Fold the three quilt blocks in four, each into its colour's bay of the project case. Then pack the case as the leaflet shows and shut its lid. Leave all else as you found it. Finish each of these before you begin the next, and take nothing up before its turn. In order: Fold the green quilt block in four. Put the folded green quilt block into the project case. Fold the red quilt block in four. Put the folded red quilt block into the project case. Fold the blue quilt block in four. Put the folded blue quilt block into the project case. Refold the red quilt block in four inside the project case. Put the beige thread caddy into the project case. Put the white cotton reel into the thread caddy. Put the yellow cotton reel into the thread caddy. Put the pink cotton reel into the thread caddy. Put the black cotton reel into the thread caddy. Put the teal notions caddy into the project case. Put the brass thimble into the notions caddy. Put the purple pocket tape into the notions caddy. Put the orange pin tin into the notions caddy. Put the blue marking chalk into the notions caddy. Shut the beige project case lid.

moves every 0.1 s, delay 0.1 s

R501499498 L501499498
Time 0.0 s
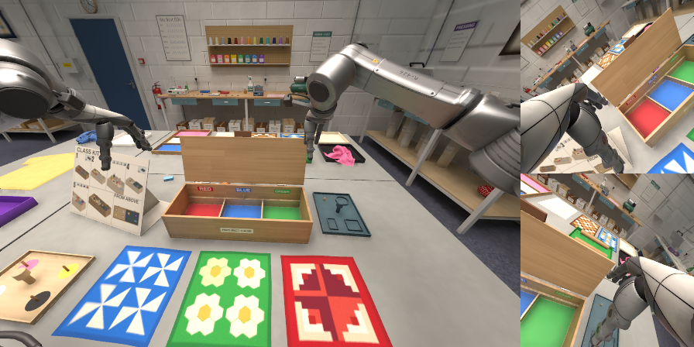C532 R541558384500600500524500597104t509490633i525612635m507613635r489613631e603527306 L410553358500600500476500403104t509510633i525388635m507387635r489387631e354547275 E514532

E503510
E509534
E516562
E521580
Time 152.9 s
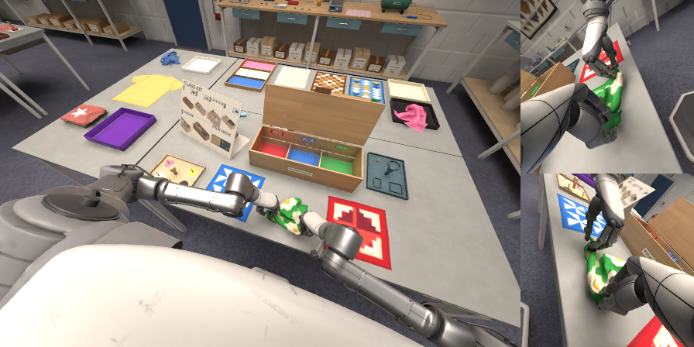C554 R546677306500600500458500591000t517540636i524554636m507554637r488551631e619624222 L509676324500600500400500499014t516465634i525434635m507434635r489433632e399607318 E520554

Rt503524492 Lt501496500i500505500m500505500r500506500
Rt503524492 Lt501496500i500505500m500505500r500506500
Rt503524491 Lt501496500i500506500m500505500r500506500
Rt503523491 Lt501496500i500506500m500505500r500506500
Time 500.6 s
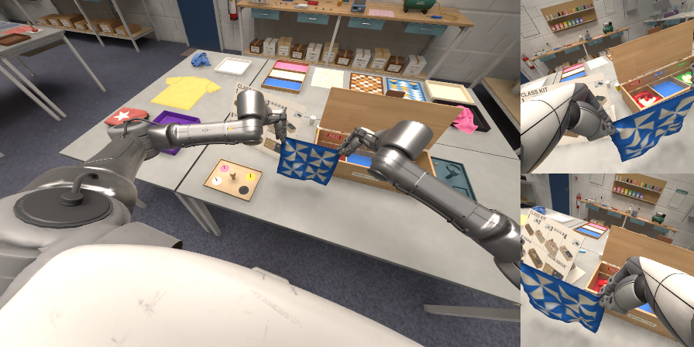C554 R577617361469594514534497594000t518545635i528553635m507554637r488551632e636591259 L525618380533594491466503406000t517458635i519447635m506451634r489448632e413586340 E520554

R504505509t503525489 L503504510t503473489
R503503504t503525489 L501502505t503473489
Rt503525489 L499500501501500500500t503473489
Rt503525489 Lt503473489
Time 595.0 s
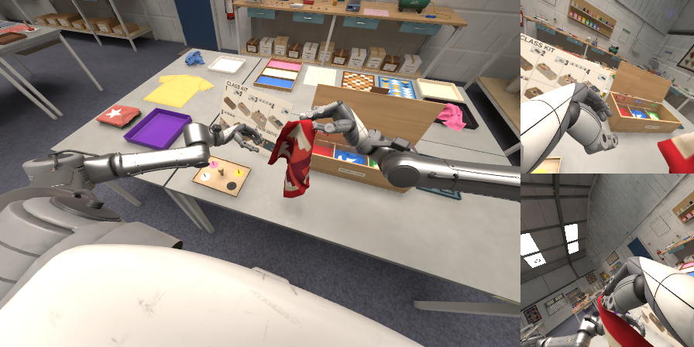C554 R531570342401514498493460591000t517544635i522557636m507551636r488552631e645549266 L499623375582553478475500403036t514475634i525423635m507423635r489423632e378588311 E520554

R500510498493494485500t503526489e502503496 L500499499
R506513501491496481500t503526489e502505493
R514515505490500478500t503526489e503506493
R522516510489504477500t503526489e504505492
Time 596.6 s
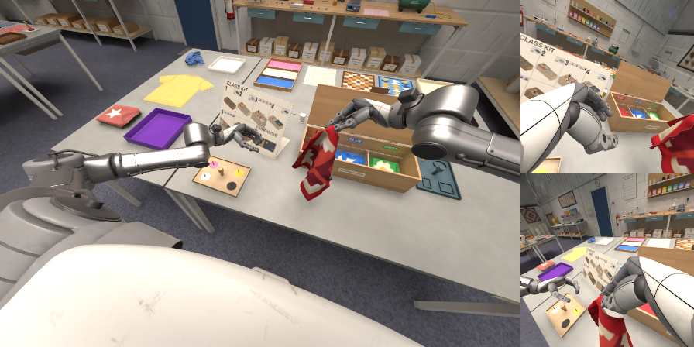C554 R555585353430571499500501600000t517544635i521557636m507549635r488552631e648553259 L499623375582553478475500403036t514475634i525423635m507423635r489423632e378588311 E520554

Rt503526489
Rt503526489
Rt503526489
Rt503526489
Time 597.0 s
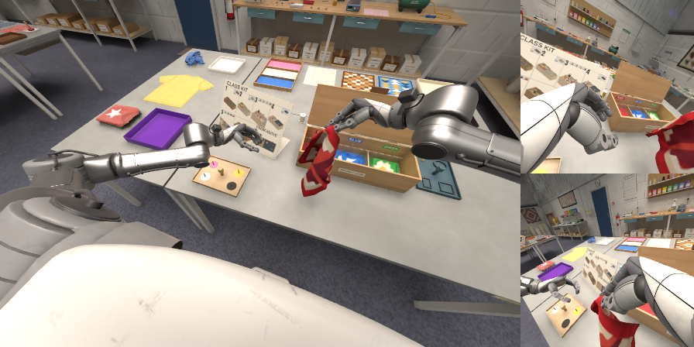C554 R555585353429571499500501600000t517544635i521557636m507549635r488552631e648553259 L499623375582553478475500403036t514475634i525423635m507423635r489423632e378588311 E520554

Rt503526489
Rt503526489
Rt503526489
Rt503526489
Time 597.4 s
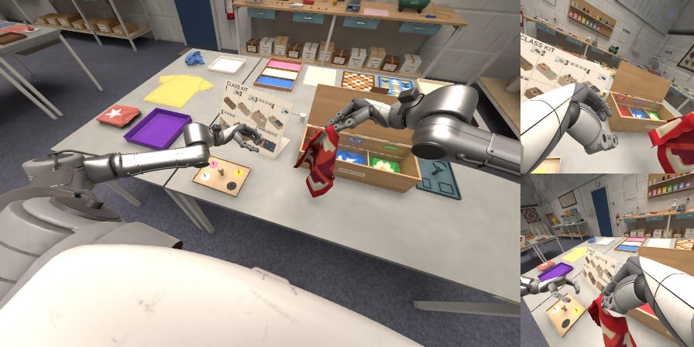C554 R555585353429571499500501600000t517544635i521557636m507549635r488552631e648553259 L499623375582553478475500403036t514475634i525423635m507423635r489423632e378588311 E520554

Rt503526489
Rt503526489
Rt503526489
Rt503526489
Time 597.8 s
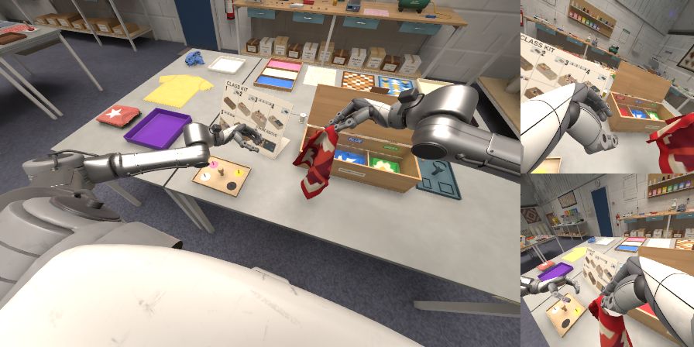C554 R555585353429571499500501600000t517544635i521557636m507549635r488552631e648553259 L499623375582553478475500403036t514475634i525423635m507423635r489423632e378588311 E520554

Rt503526489
Rt503526489
Rt503526489
Rt503526489
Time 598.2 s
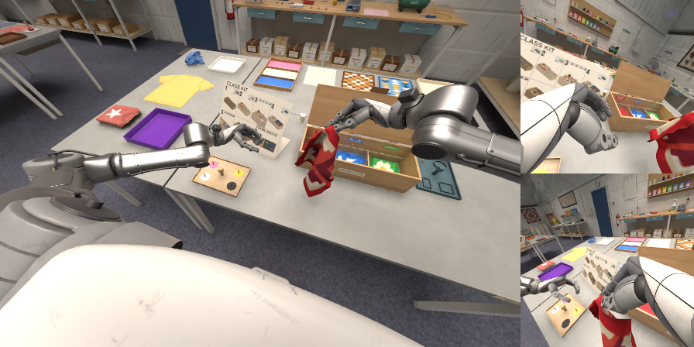C554 R555585353429571499500501600000t517544635i521557636m507549635r488552631e648553259 L499623375582553478475500403036t514475634i525423635m507423635r489423632e378588311 E520554

Rt503526489
Rt503526489
Rt503526489
Rt503526489
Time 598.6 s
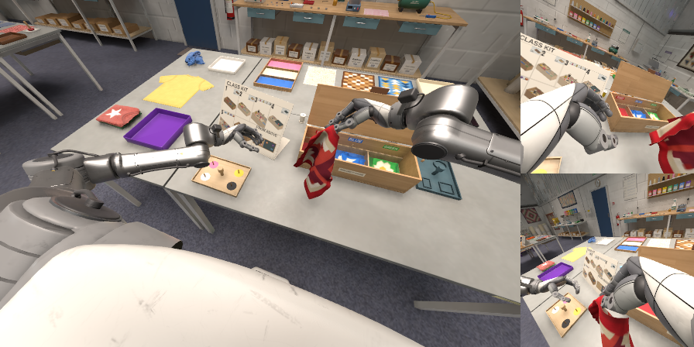C554 R555585353429571499500501600000t517544635i521557636m507549635r488552631e648553259 L499623375582553478475500403036t514475634i525423635m507423635r489423632e378588311 E520554

Rt503526489
Rt503526489
Rt503526489
Rt503526489
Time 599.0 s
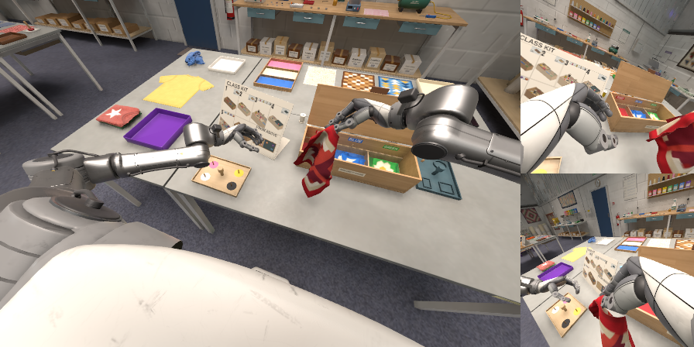C554 R555585353429571499500501600000t517544635i521557636m507549635r488552631e648553259 L499623375582553478475500403036t514475634i525423635m507423635r489423632e378588311 E520554

Rt503526489
Rt503526489
Rt503526489
Rt503526489
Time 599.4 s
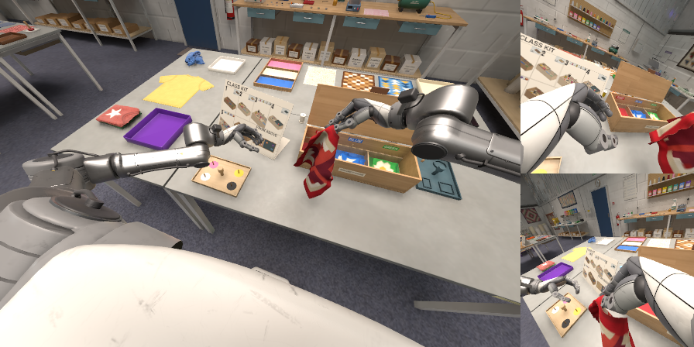C554 R555585353429571499500501600000t517544635i521557636m507549635r488552631e648553259 L499623375582553478475500403036t514475634i525423635m507423635r489423632e378588311 E520554

Rt503526489
Rt503526489
Rt503526489
Rt503526489
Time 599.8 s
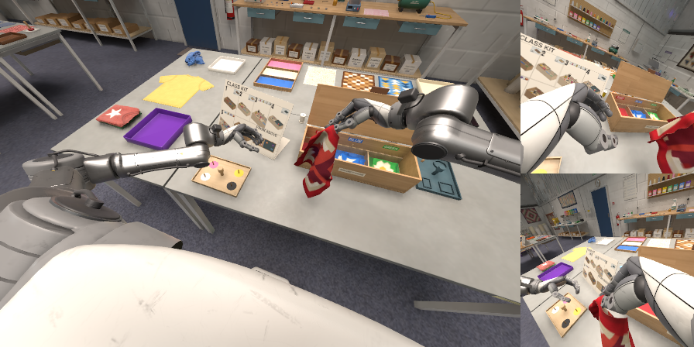C554 R555585353429571499500501600000t517544635i521557636m507549635r488552631e648553259 L499623375582553478475500403036t514475634i525423635m507423635r489423632e378588311 E520554

Rt503526489
Rt503526489
Rt503526489
Rt503526489
Rt503526489
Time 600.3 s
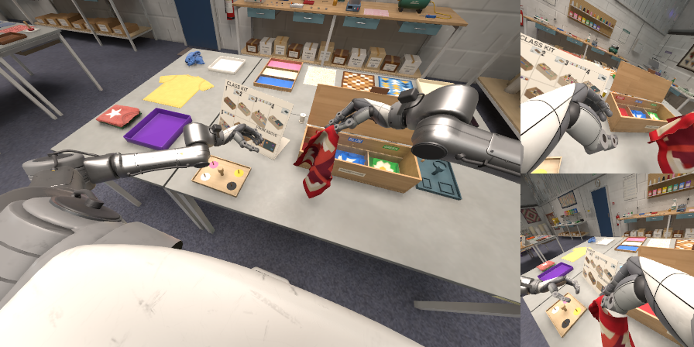C554 R555585353429571499500501600000t517544635i521557636m507549635r488552631e648553259 L499623375582553478475500403036t514475634i525423635m507423635r489423632e378588311 E520554

Rt503526489
Rt503526489
Rt503526489
Rt503526489
Rt503526489
Rt503526489
Rt503526489
Rt503526489
Rt503526489
Rt503526489
Rt503526489
Rt503526489
Rt503526489
Rt503526489
Rt503526489 L501499498t500499500m500501500r500501500
Rt503526489 L506500490502498499500t500498500m499500500
Rt503526489 L513500481503494498500t501493499i500502500m500501500
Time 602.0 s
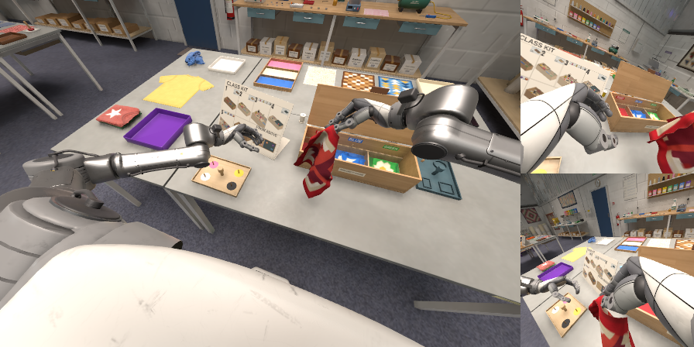C554 R555585353429571499500501600000t517544635i521557636m507549635r488552631e648553259 L499623374582553479475500403035t514475634i525423635m507424635r489424632e378588311 E520554

Rt503526489 L521501473505490497500t500499500i500501500
Rt503526489 L527501469507487496500t500502500i500502500
Rt503526489 L529503470507485495500e550576446
Rt503526489 L530504472507485495500
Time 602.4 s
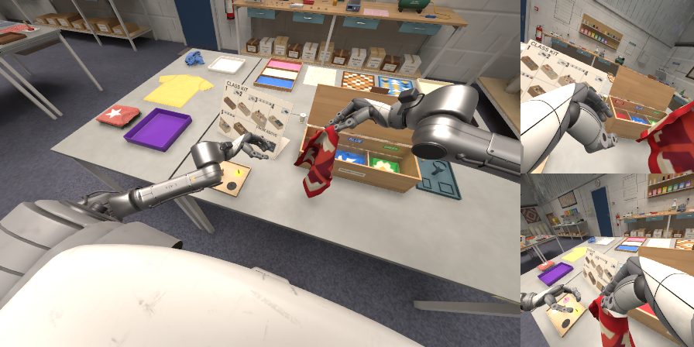C554 R555585353429571499500501600000t517544635i521557636m507549635r488552631e648552259 L509623364587550496490509401032t515473634i525425635m507425635r489424632e387613296 E520554

Rt503526489 L530505475507485495500
Rt503526489 L528506478507485495500
Rt503526489 L528507483506489496500
Rt503526489 L529508488504493497500
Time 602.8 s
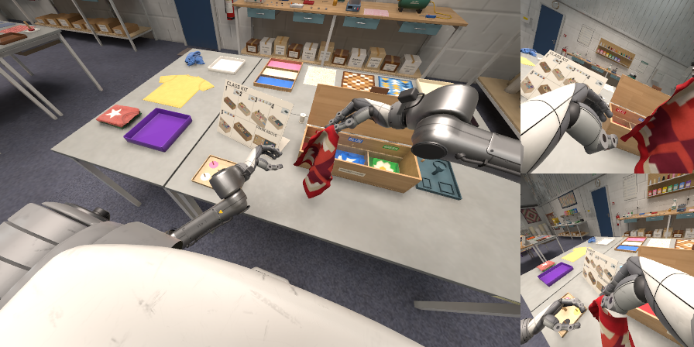C554 R554585354429571499500501600000t517544635i521557636m507549635r488552631e648552259 L520626356588544519513518402033t514474634i525425635m507425635r489424632e413638271 E520554

Rt503526489 L531512497e543511485
Rt503526489 L533516507e534506504
Rt503526489 L530514511e523502517
Rt503526489 L524511511e514500520
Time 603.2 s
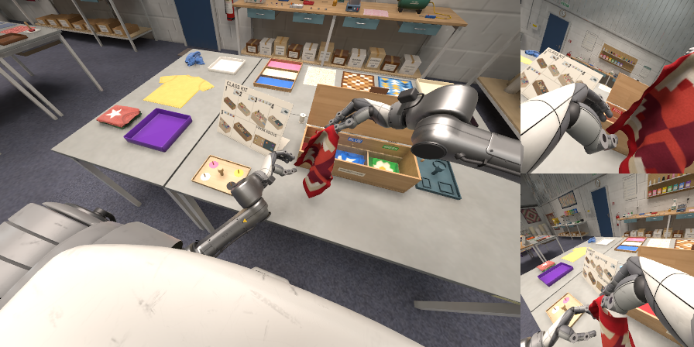C554 R555585354429571499500501600000t517544635i521557636m507549635r488552631e647553260 L534632357588542524517520404033t514474634i525425635m507425635r489424632e432644263 E520554

Rt503526489 L512507507e507500514
Rt503526489 L503502501e503500506
Rt503526489 Le500500503
Rt503526489 L499498499
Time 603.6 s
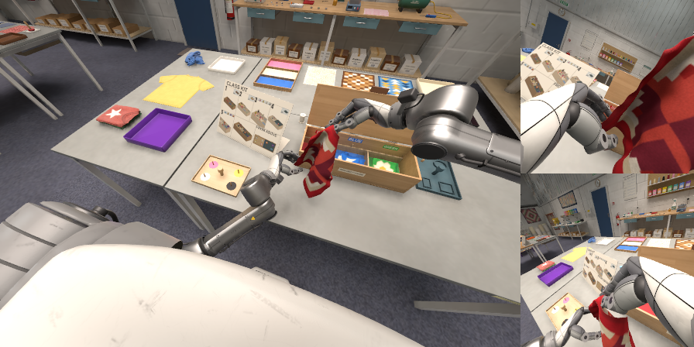C554 R554585354429571499500501600000t517544635i521557636m507549635r488552631e647553259 L539634359588542524517520403033t514474634i525425635m507425635r489424632e435644267 E520554

Rt503526489
Rt503526489
Rt503526489
Rt503526489
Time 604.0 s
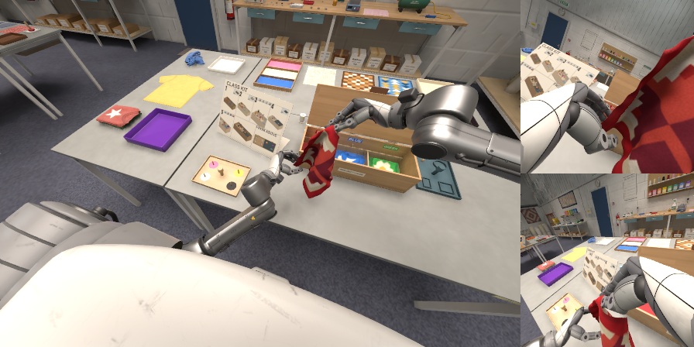C554 R554585354429571499500501600000t517544635i521557636m507549635r488552631e647553259 L539634359588542524517520403033t514474634i525425635m507425635r489424632e435644268 E520554

Rt503526489
Rt503526489
Rt503526489
Rt503526489
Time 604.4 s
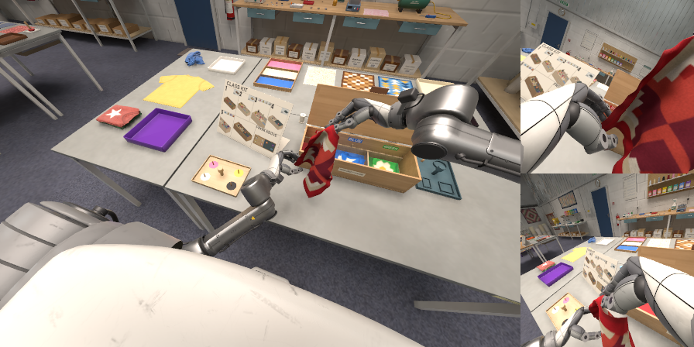C554 R554585354429571499500501600000t517544635i521557636m507549635r488552631e647553259 L539634359588542524517520403033t514474634i525425635m507425635r489424632e435644268 E520554

Rt503526489
Rt503526489
Rt503526489
Rt503526489
Rt503526489
Rt503526489
Rt503526489
Rt503526489
Rt503526489
Rt503526489
Rt503526489
Rt503526489
Rt503526489
Rt503526489
Rt503526489
Rt503526489
Rt503526489
Rt503526489
Rt503526489 Lt500499500i500499500r500502500
Rt503526489 Lt501496500i500503500m500504500r500505500
Rt503526489 Lt501495500r500506500
Rt503526489 Lt501495500i500504500m500505500r500506500
Rt503526489 Lt501496500i500504500m500505500r500506500
Rt503526489 Lt501496500i500504500m500505500r500506500
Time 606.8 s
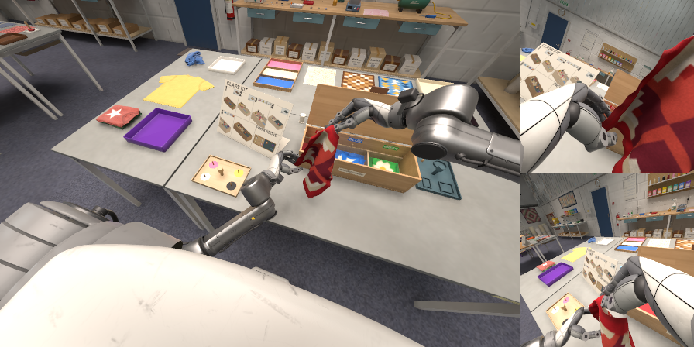C554 R554585354429571499500501600000t517544635i521557636m507549635r488552631e647553259 L539634359588542524517520403025t515469634i525428635m507429635r489430632e435644268 E520554

Rt503526489 Li500504500m500505500r500506500
Rt503526489 Lt501496500i500504500m500505500r500506500
Rt503526489 Lt501496500i500504500m500505500r500506499
Rt503526489 Lt501496500i500504500m500505500r500506499
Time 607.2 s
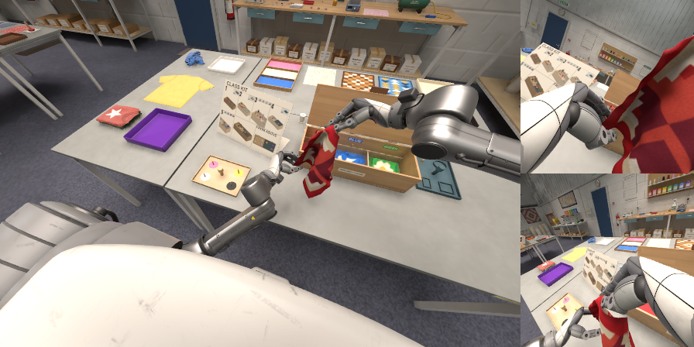C554 R554585354429571499500501600000t517544635i521557636m507549635r488552631e647553259 L539634359588542524517520403015t516465634i525433635m507435635r489438632e435644268 E520554

Rt503526489 Lt501496500i500504500m500505500r500505500
Rt503526489 Lt501496500i500504500m500505500
Rt503526489 Lt501496500i500504500m500505500r500501500
Rt503526489 Lt501496500i500504500m500504500r500501500
